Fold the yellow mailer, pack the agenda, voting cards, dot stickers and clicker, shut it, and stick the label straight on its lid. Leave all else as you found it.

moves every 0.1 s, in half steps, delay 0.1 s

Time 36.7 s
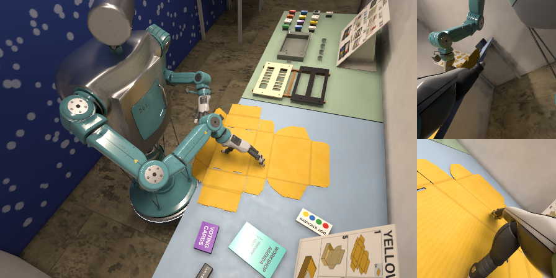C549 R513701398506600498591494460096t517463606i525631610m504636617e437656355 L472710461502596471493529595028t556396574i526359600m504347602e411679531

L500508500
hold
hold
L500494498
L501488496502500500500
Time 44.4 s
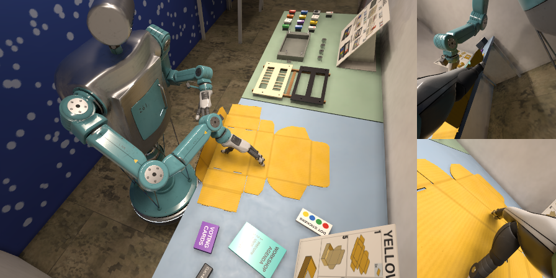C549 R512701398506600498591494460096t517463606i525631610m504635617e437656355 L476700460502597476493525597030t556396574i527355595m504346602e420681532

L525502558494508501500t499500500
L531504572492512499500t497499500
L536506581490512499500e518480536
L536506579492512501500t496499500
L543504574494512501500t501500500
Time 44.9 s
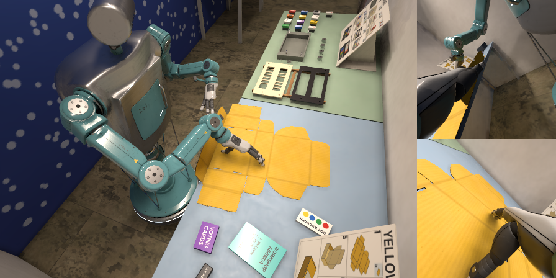C549 R512701398506600498591493460096t516463606i525631610m504635617e437656355 L483701477500595468501532595030t554396575i527355595m504346602e424677541

L552498569496512499500
L563494562498512500500
L570492555502514500500
L573494543502514500500
L575496532502512500500
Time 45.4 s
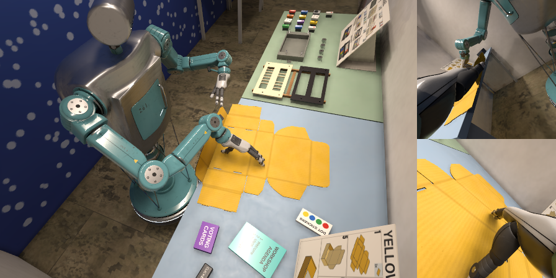C549 R512701398506600498591493460096t516463606i525631610m504635617e437656355 L499700493495594466513534593030t556396574i527355595m504346602e442672547

L578500508502512500500
L582504486502512500500
L584508472500510498500
L585510468500510498500
L583510466500510498500
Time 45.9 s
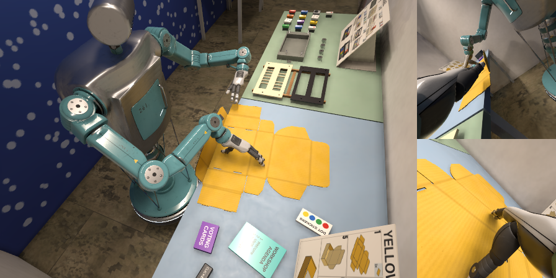C549 R512701398506600498591493460096t516463606i525631610m504635617e437656355 L520700492492594467523534591030t556396574i527355595m504346602e467668540

L583508466502510500500
L581508466502510500500
L581508466500510498500
L568508472500508498500
L549504480502506498500
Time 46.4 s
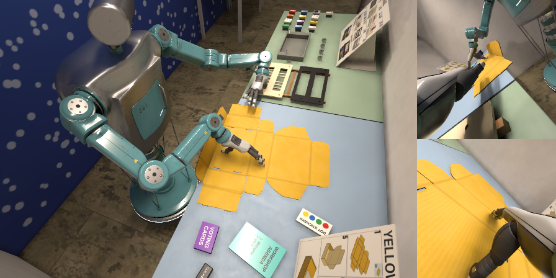C549 R512701398506600498591493460096t516463606i525631610m504635617e437656355 L540703483488594467532535588030t556396574i527355595m504346602e491657521

L528502489
hold
hold
L500502500500500500500
hold
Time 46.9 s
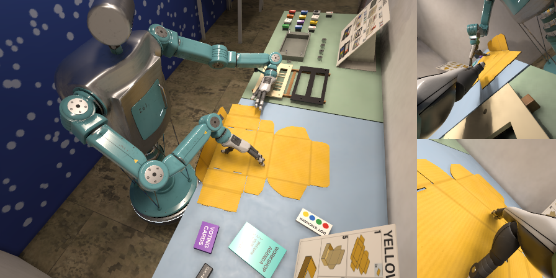C549 R512701398506600498591493460096t516463606i525631610m504635617e437656355 L545703482488594469534534588030t556396574i527355595m504346602e495652516

L500500500
hold
R494510499 B502500500
R488510500 B504501500
R484510502 B507501500
R479510505 B509501500
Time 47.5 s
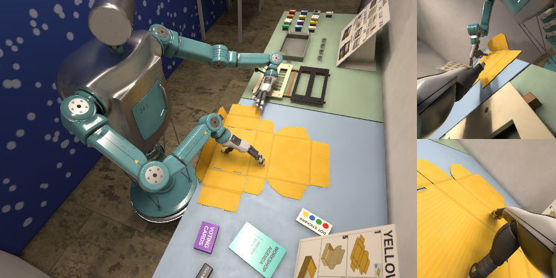C549 R512700398506600498591493460096t517463606i525631610m504635617e438657354 L547703481488594468534534588030t556396574i527355595m504346602e497652516

R475510507 B512501500
R471510506 B513502500
R469510506 B514502500
R469510508 B514502500
R469510506 B514502500
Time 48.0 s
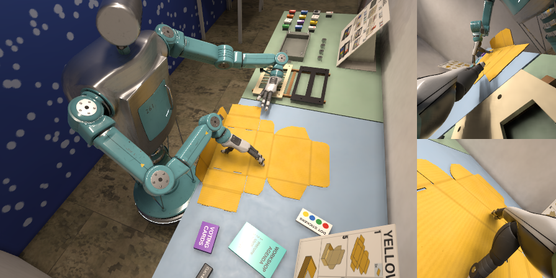C549 R512700398506600498591493460096t516463606i525631610m504635617e441658351 L553703480488594468534534588030t556396574i527355595m504346602e502652515

R471510506 B513502500
R475510505 B511501500
R479510505e493502495 B509501500
R483510504 B507501500
R490510501 B504501500
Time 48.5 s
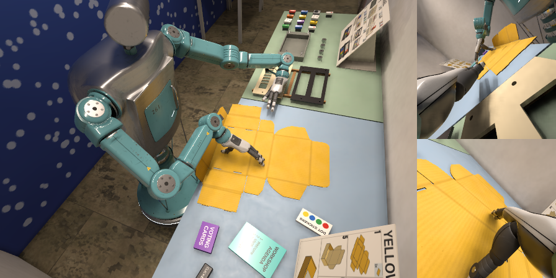C549 R513701398506600498591493460096t516463605i525631610m504635617e446660348 L559703478488594468534534588030t556396574i527355595m504346602e509652512

R494510499
hold
hold
R498508500
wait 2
R496510499
R494508501
R490506503
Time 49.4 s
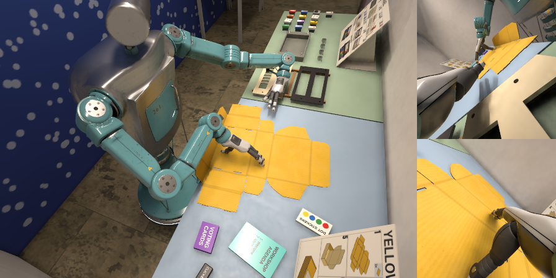C549 R512701398506600498591493460096t516463606i525631610m504635617e446660348 L560703478488594468534534588030t556396574i527355595m504346602e510652512

R486506502498502498500
R483506504498504498500
R481508504500504500500m499502498
R481508504500504500500m499504496
R483506504498504498500m499505495
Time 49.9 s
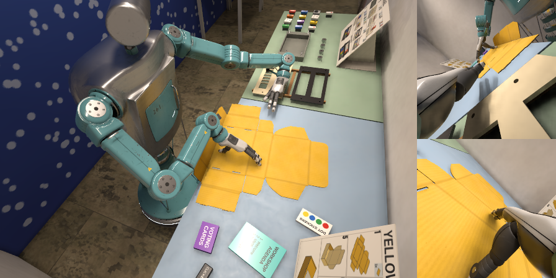C549 R509701399506600498590494458096t516463606i525631610m504636616e445661348 L560703478488594468534534588030t556396574i527355595m504346602e510652512

R483506504498504498500m499503497
R483506506498504498500m500500501
R502500500500500500500m500497503
hold
R506500497
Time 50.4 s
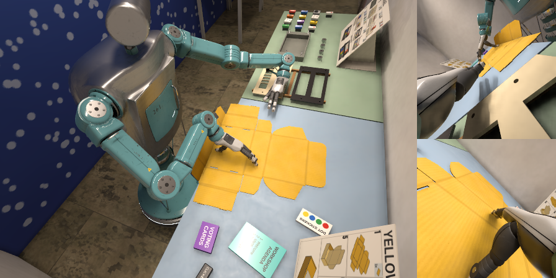C549 R506700400505600498590494456096t515463606i525631610m504638614e445662349 L560703478488594468534534588030t556396574i527355595m504346602e510652512

hold
hold
R498500502
R494500503
R487500506498500498500
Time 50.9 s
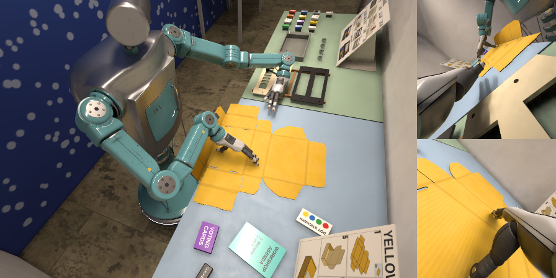C549 R507700400506600498590494456096t516463606i525631610m504637616e445662349 L560703478488594468534534588030t556396574i527355595m504346602e510652512

R485500508
R485498508499498496500
R485500508
R483500508
R485500510498500498500
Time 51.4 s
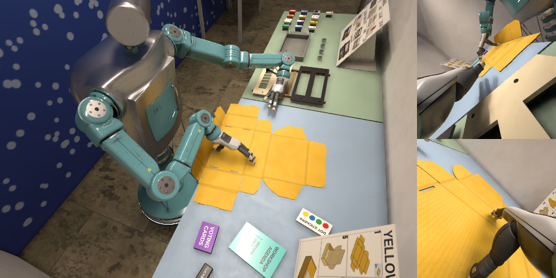C549 R503700402508600497590492457096t516463606i525631610m504637616e443663349 L560703478488594468534534588030t556396574i527355595m504346602e510652512

R485500510
R483500510498498498500
R483500508
R485500506499500496500
R489500507497500494500
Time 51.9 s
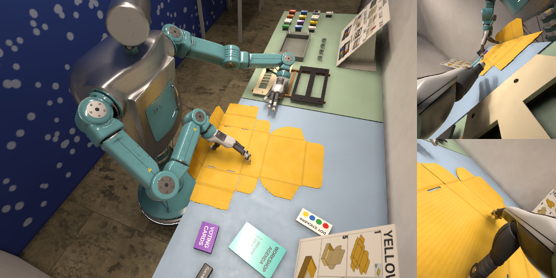C549 R499699404509599496590490458096t515463606i525631610m504637616e442665350 L560703478488594468534534588030t556396574i527355595m504346602e510652512

R493498505495498491500
R496498503495498489500e502496498
R496498503494498487500
R498496502494498487500
R496496501494498487500
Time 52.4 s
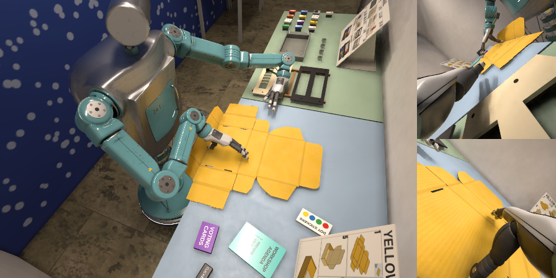C549 R497698405517598492589481459096t515463606i525631610m504637616e443665350 L560703478488594468534534588030t556396574i527355595m504346602e510652512

R498496500494500485500
R498498502494500485500
R498496502494500487500
R498496502494500487500
R498496502494500485500
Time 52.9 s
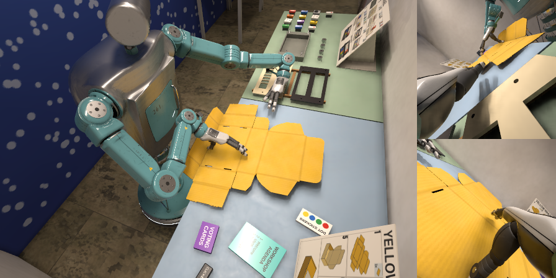C549 R497696405528595488587470461096t515463606i525631610m504637616e443665351 L560703478488594468534534588030t556396574i527355595m504346602e510652512

R496498501494500485500
R496498501494500487500
R498498502494500487500
R498498502495500489500
R498500500497500492500
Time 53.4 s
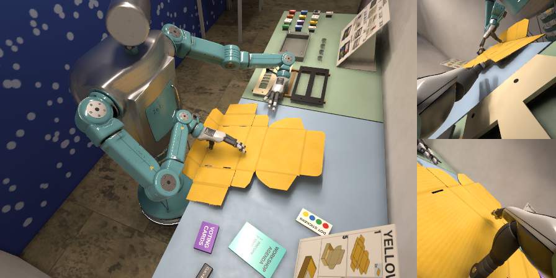C549 R497695406538591483583459463096t515463606i525631610m504637616e442666352 L560703478488594468534534588030t556396574i527355595m504346602e510652512

hold
hold
hold
L499504492
L498510484502500502500
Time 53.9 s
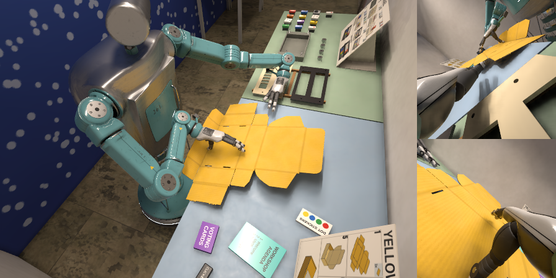C549 R496694406540590483582457463096t515463606i525631610m504637616e442666352 L560703478488594468534534588030t556396574i527355595m504346602e510652512

L495516475503498504500
L494518469505498507500
L490518465
L491514463503500504500
L489512462
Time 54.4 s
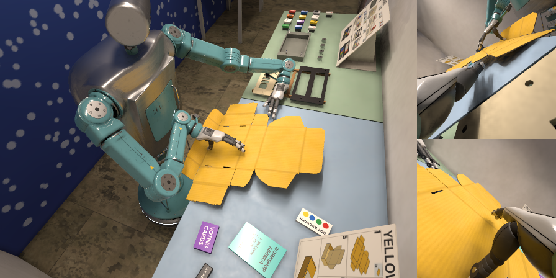C549 R496694406540590483582457463096t515463606i525631610m504637616e442666352 L557708469484594472532532589030t556396574i527355595m504346602e509654508

L489510462
L489508460500502500500
L489508460
L489506462
L489506462498502500500
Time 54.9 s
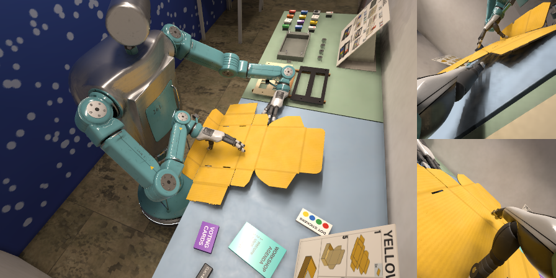C549 R496694406540590483582457463096t515463606i525631610m504637616e442666352 L554710459483595472532532589030t556396574i527355595m504346602e507659504

L489504460
L487502460498500500500
L485502460498500500500
L489500462
L490500468498500500500
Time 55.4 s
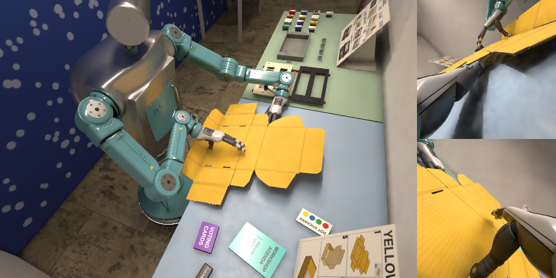C549 R496694406540590483582457463096t515463606i525631610m504637616e442666352 L551710448483594471533533588030t556396574i527355595m504346602e505662501

L493500477
L495500489498500500500
L499500496
hold
hold
R502500500
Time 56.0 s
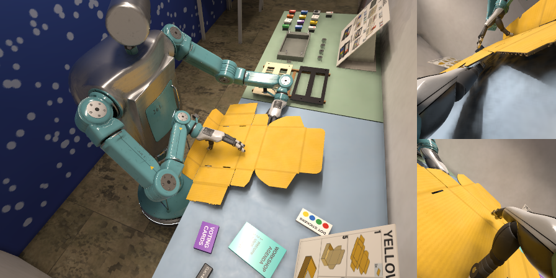C549 R496694406540590483582457463096t515463606i525631610m504637616e442666352 L550710445483594470533534588030t556396574i527355595m504346602e504663500

R504498501498500500500 L502498498498502498500
R506496501 L502496498499502496500
R506494499498498500500 L502496500499502496500i500502502
R504492499500498500500 L502496500499502496500
R504492499e509490495 L502496500499502496500
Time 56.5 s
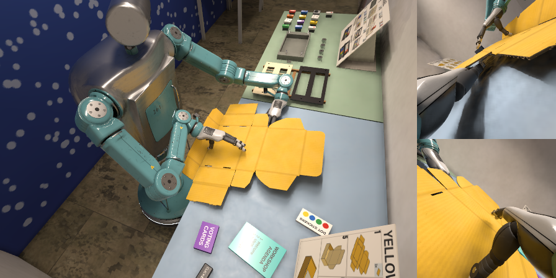C549 R497693406539590483583457464096t515463606i525631610m504637616e443665352 L550710445485594469535534587030t556396574i526356597m504346602e504663500

R504492499500500502500 L502494500499502496500i501500499
R506492499 L502496500499502496500i501500499
R504494499 L502496498
R502496500500498500500 L502498498i500501500
Li500501501
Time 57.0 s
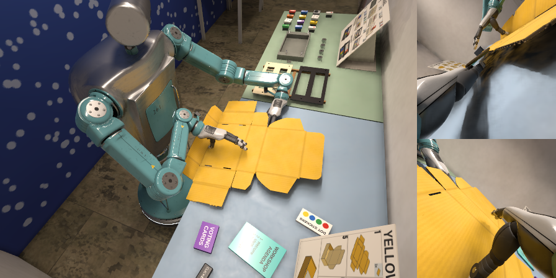C549 R498691406538591483583458464096t515463606i525631610m504637616e444664351 L551709445488594469538534586029t556396574i527357597m504346602e504663500

hold
hold
R502496500501494504500 Li499500501
R504490501501486506500
R508484499501478508500
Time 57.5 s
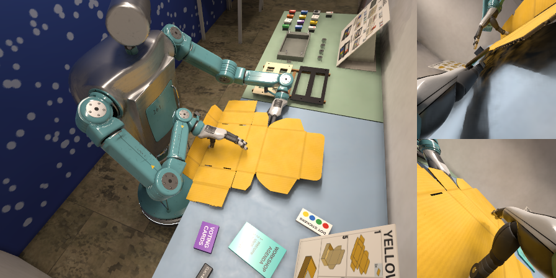C549 R498691406538591484585459466096t515463606i525631610m504637616e444663350 L551709445488594469538534586029t556396574i527358598m504346602e504663500

R510478499502472512500 Li500498498
R512476500502470514500 L500500500500500498500m500499499
R512476500502470512500
R510476499502468512500e499458460 Lm500501500
R504480497502468512500 Lm500501501
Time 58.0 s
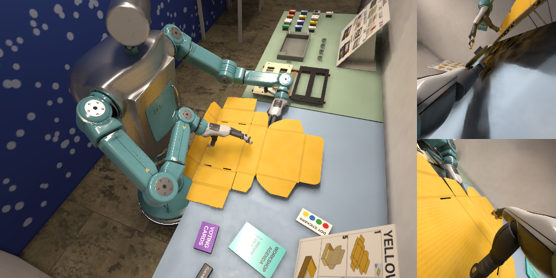C549 R501686406531595494594469487096t515463606i525631610m504637616e444656341 L551709445488594469538533586030t556396574i526356597m504346601e504663500

R495490489503468508500
R484500482501468506500
R477508475499466504500
R473514470500466502500 Lm500500499
R472514470500466502500
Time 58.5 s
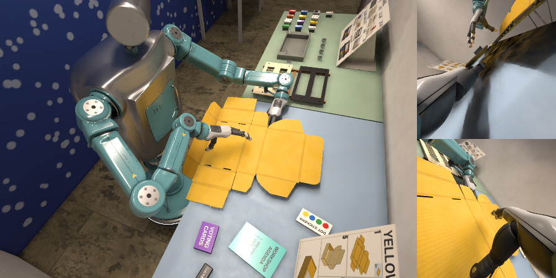C549 R498684402524597503595476519096t515463606i525631610m504637616e434646326 L551709445488594469538533586030t556396574i526356597m504347602e504664500

R473514470500466502500e447460453
R473514472500466502500 Lm500499500
R473514472500466502500
R472514470500466502500
R472514470500466502500 Lm500500499
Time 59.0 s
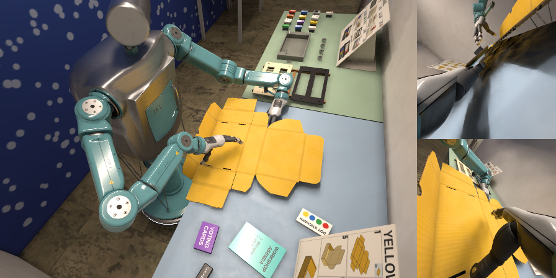C549 R490688395521597509585478548096t515463606i525631610m504637616e421636316 L551709445488594469538533586030t556396574i526356597m504346602e504663500

R471514472500466502500 Lm500500499
R471514472500466502500
R472514470500466502500
R473512472500466502500e505428491
R477510477500470502500 Li501501500m500497497
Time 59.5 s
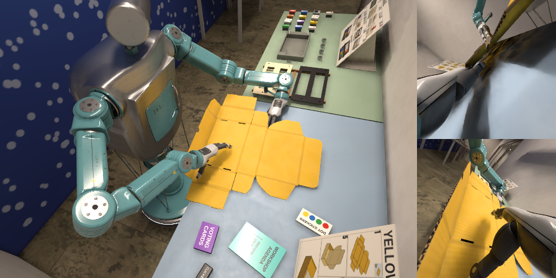C549 R482692388516598515566479572096t515463606i525631610m504637616e416622312 L551709445488594469538533586029t556396574i526356597m504349605e504663500

R483510474498478502500e516444500
R485512476498480502500e494488497 Lm500497496
R484510482500480502500
R485506490502482502500
R491502495500488502500 Li499499500m500501500
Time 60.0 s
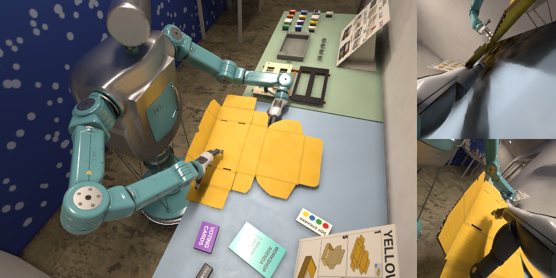C549 R477694382512598517551480584096t515463606i525631610m504637616e414618311 L551709445488594469538533586029t556396574i527357597m504346601e504664500

Lm500501501
R500500500500498500500
hold
hold
hold
